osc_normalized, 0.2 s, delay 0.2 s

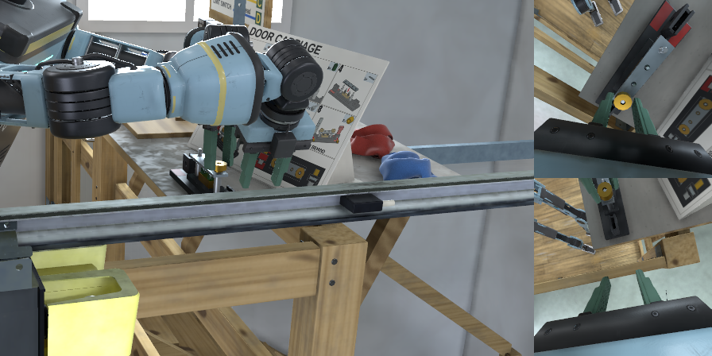R 594 -198 108, -18 33 -93, 88 48 0, 45. L 507 -41 81, 0 0 -100, 62 78 0, 34. Base. Camera 674 -1553 555, -5 95 -31, 99 8 8

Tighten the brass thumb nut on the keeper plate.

[0.000, 0.000, 0.000, 0.000, 0.000, 0.000, 0.18, 0.000, 0.000, 0.000, 0.000, 0.000, 0.000, 0.53, 0.000, 0.000, 0.000]
